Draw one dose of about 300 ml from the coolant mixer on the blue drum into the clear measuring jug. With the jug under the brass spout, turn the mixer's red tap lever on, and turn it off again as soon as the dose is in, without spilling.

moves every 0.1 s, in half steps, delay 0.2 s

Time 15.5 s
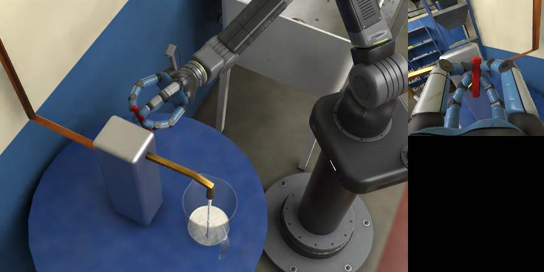C558 R465729406434488426461590521024t500481645i521502645m500521645r480499645e576704502

hold
hold
Ri494492497m494492496r507507496
hold
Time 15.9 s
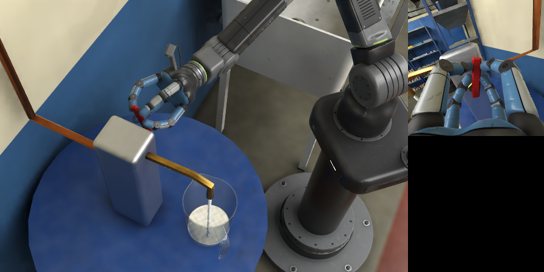C558 R465729406434488426461590521024t500481645i521502645m500521645r480499645e576704502

hold
Rm494491496r509507496
Rt500505498i492491497m494490495r510508496
Rm494489495
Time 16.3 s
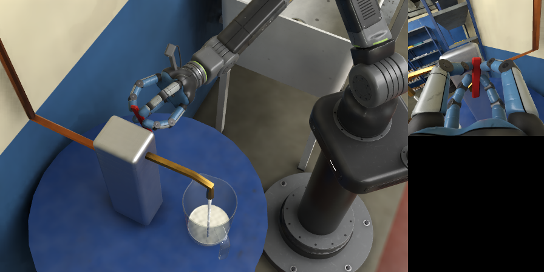C558 R465729406434488426461590521024t500481644i521502644m500521645r480499644e576704502

hold
Rm494490495r508508496
Ri493491498
Rt500504498m494491496r507507497
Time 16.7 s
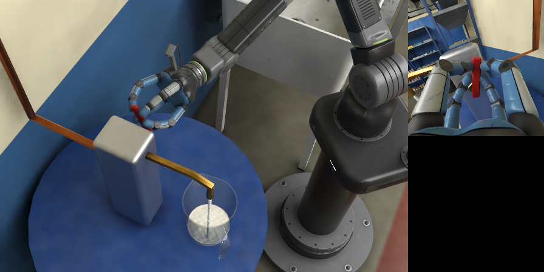C558 R465729406434488426461590521023t500481645i521502644m500521645r480499645e576704502

Ri494492497
Ri494492497m495492496r506507497
hold
Ri495492498r507507497
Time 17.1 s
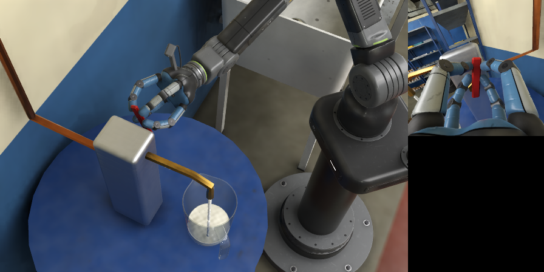C558 R465729406434488426461590521024t500481645i521502645m500521645r480499645e576704502

Rr508507496
Ri494491498m495491496r509507496
hold
hold
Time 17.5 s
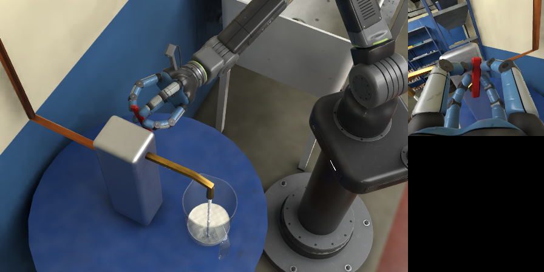C558 R465729406434488426461590521024t500481644i521502645m500521645r480499644e576704502

hold
hold
hold
Rr508507497
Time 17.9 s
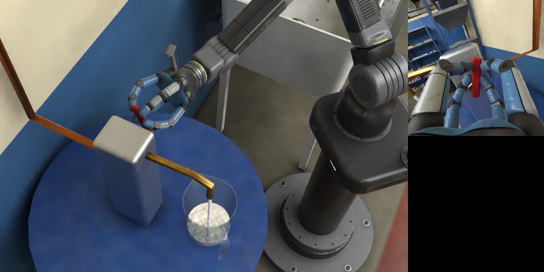C558 R465729406434488426461590521024t500481645i521502645m500521645r480499644e576704502

hold
hold
hold
hold
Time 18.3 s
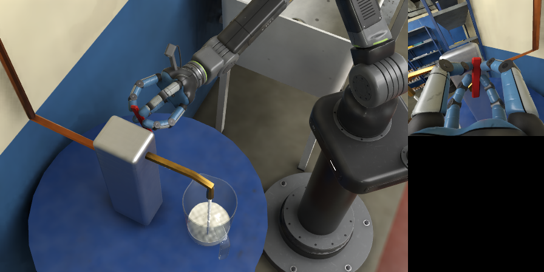C558 R465729406434488426461590521024t500481645i521502645m500521645r480499645e576704502

Ri494492497r507507497
hold
hold
hold
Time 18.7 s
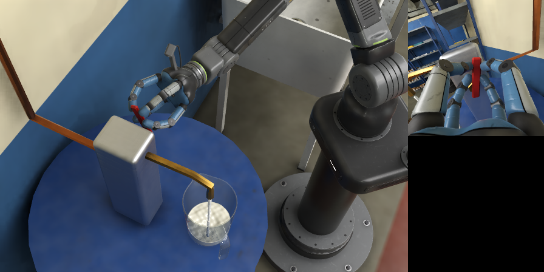C558 R465729406434488426461590521024t500481645i521502645m500521645r480499645e576704502

Rr509507496
R497500499499500498500
R496502499497500491500
R492502503491500482500
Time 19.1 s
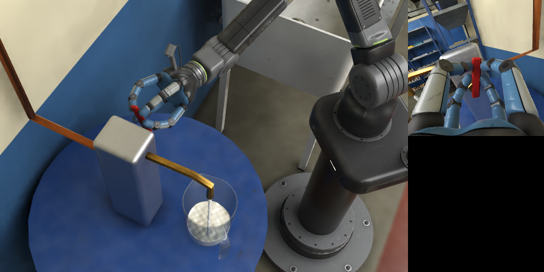C558 R465729406434488426461590521024t500481644i521502644m500521645r480499645e576704502

R487506505487500471500
R482508509482500462500i494492498m494490496r510507495
R478510510480502456500t499506498r511507495
R476512511479502454500i493492497m493490495r510507495
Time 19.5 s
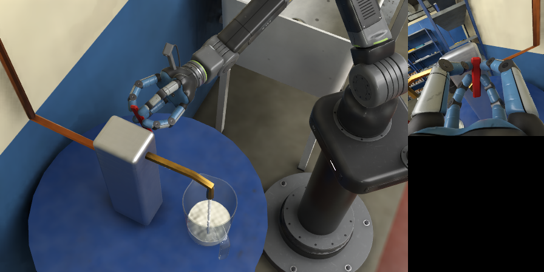C558 R464730406433491426469594516024t500481645i521501644m501521645r480500645e576706503

R478514510479502454500r508507496
R478514510477500453500t499505498i494493498r507507497
R480516509477500453500i495493498m494492496r506507497
R481518507477500453500t499504498
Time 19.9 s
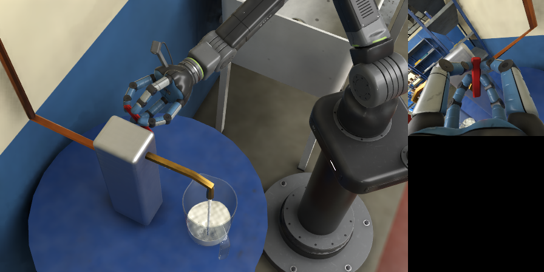C558 R461732408431498427492600505024t500481645i521500645m501521645r480500644e575710507

R481518507479500454500i496493498
R483520506479500454500m495493496r506506497
R483522506478502452500i495493498m494492496r509506496
R485524505478502452500t499506497i493493497m494490495r511506495
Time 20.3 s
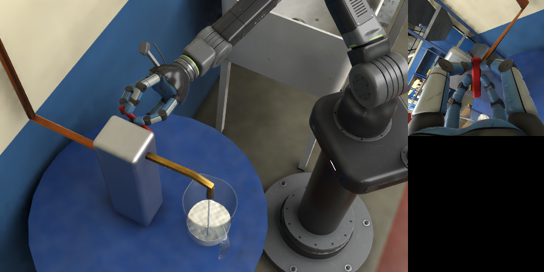C558 R459734409432505427517598492024t500480645i521500644m501521645r480500644e570724515

R487524505478500452500t499507497i492493497m494488495r512506495
R491526503477500453500t499507497i491493497
R492526503477500453500t499507497m494488494r512506494
R492526503479500454500r511506495e485528499
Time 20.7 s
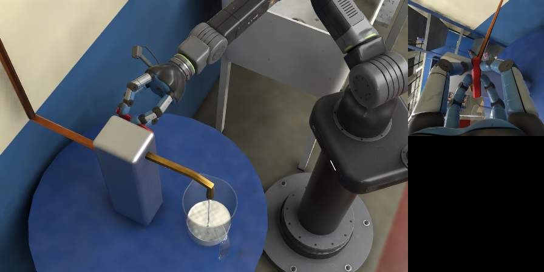C558 R458737410434513426540589480024t500481644i521501644m501521645r481500644e565737519

R494524502481500460500t499506497i492493497m493489495r509506496e487522498
R496520501485500465500i493493497r508506496
R496518501488500472500m493490495
R498516501490500478500i494493497e495506498
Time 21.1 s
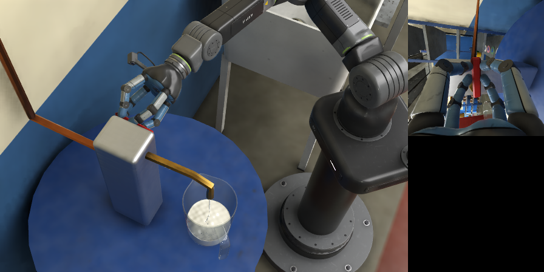C558 R457741410438518424559575469024t500481645i521500645m501521645r481500644e563740519

Rt499506498r510506496
Rr510506495
hold
hold
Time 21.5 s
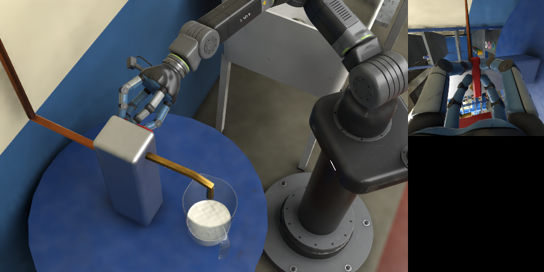C558 R457742410439520423566567465025t500480645i521499644m502521645r481500644e563741519

R500500500500500500500
Ri494495498r509505496
hold
hold
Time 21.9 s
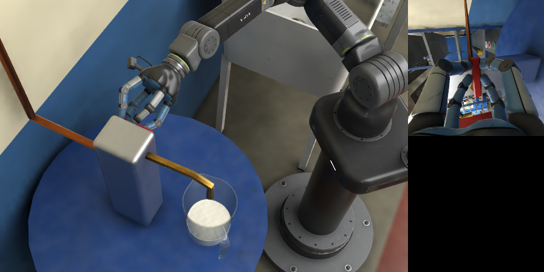C558 R457742410439519423565567465024t500480645i521500645m502521645r481500644e563740519

Rt500506497i494497498m494491496r508503496
R500504500t500502499i497498499m497496499r503502499
R500508500501498496500t500499500i501500500m500501500r499500500
R500510500t500499500
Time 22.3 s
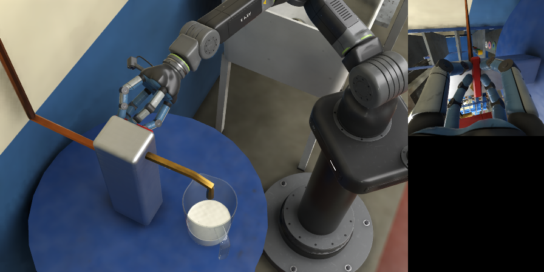C558 R457742410439519423565567465024t500480645i521500645m502521645r481500644e563740519

Rt500498500i502500500m499502500r498501500
R498510501501500496500t500498500i503500500m499503500r498501500
R498508501t500496500i505500500m499505500r495501500
Rt500491501i508500501m499508501r490502501
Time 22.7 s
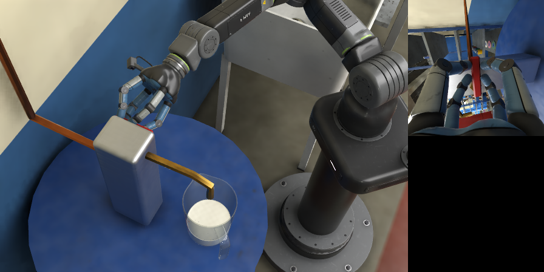C558 R457742410440520423566567466029t500477645i523500645m502522645r479499645e563741519

Rt500490500m499508501r488502501
Rt500491500i505500501m499506501r491501501
Rt500495500i504500501m499504501r496500501
R501500502t500496501i507500501m499507501r495500501
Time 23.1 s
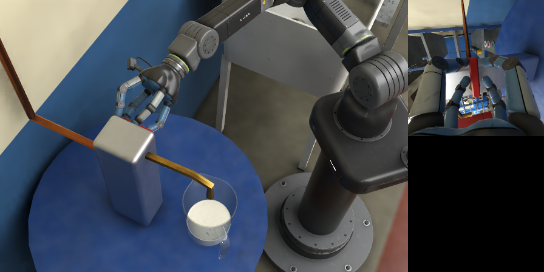C558 R457743410440521423567566466047t500467646i530500646m501530646r468500646e562741519

R503498503t500499501m499505501r497500501
R508496510t500495500i508500500m500508500r493500500
R514494516501500502500t500499500i502500500m500502500r498500500
R523492528501500504500t500495500i506500500m500506500r494500500e529500521
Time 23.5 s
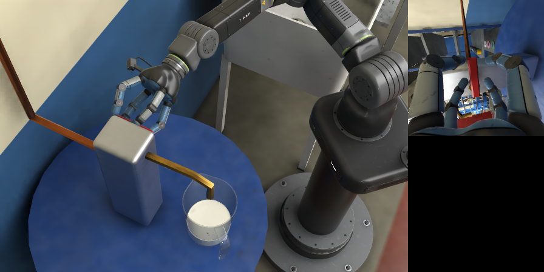C558 R457743410440521423567566466058t500462647i537500647m500537647r463500647e563741519

R531488540t500499500i502500500m500502500r498500500e542494527
R544482552502500506500t500493500i507500500m500507500r493500500e558494536
R560472559505500507500t500499500i501500500m500502500r498500500e571500542
R572464563505500507500t500494500i506500500m500506500r494500500e578508546
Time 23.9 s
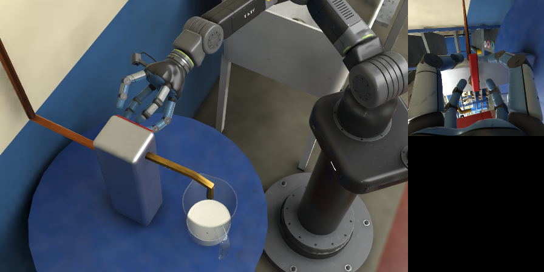C558 R461741415440521423566567466067t500458647i542500647m500541647r459500647e569740523

R576458562505500507500t500490500i510500500m500510500r490500500e582512545
R570460551503500508500t500485500i515500500m500515500r485500500e572510535
R557466539502498506500t500483500i518500500m500518500r482500500e560502525
R537476525501498504500t500486500i515500500m500515500r485500500
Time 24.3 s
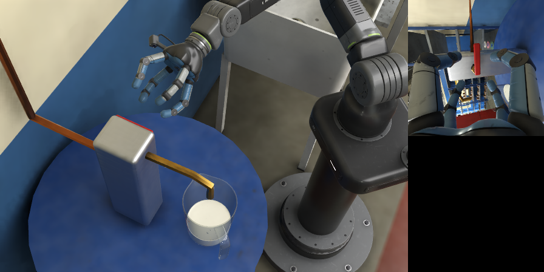C558 R472736425438520424563570467085t500449647i550500647m500550647r450500647e582741530

hold
hold
hold
R500500500i501500500
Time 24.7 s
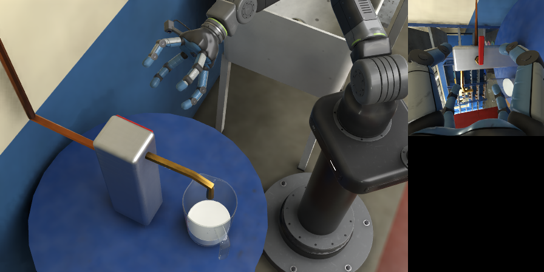C558 R479732429438519424562572468118t500433647i566500647m500567647r433500647e587741532

hold
hold
hold
hold
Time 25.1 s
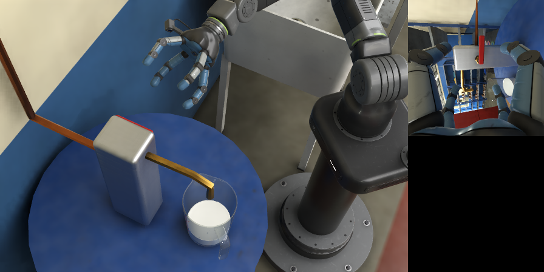C558 R479732429439519424562572468119t500432647i567500647m500567647r433500647e587741532

R498500501
hold
hold
hold
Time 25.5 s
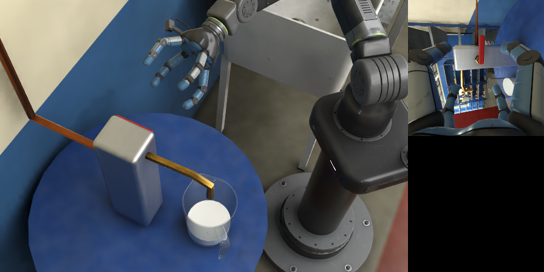C558 R479732429439519423562572468119t500432647i567500647m500567647r433500647e587741532

hold
hold
hold
hold
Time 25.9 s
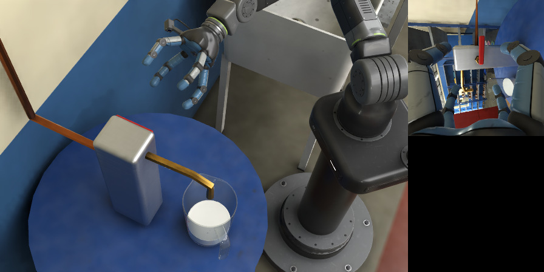C558 R478732429439519423562572468119t500432647i567500647m500567647r433500647e587741532

hold
hold
hold
hold
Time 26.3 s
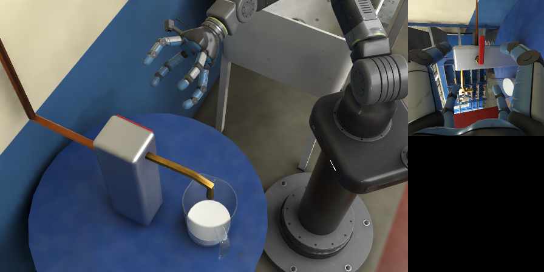C558 R478732429439519424562572468119t500432647i567500647m500567647r433500647e587741532

hold
hold
hold
hold
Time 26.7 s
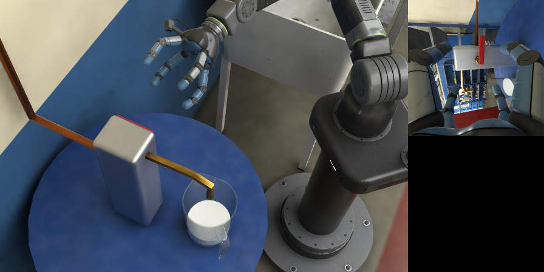C558 R478732429439519424562572468119t500432647i567500647m500567647r433500647e587741532

hold
hold
hold
hold
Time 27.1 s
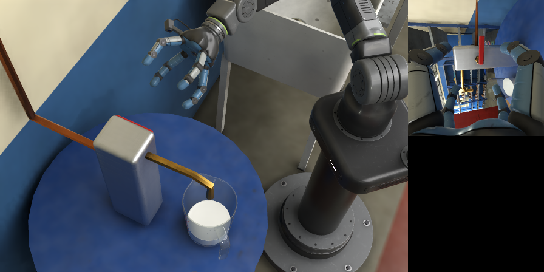C558 R478732429439519424562572468119t500432647i567500647m500567647r433500647e587741532

done
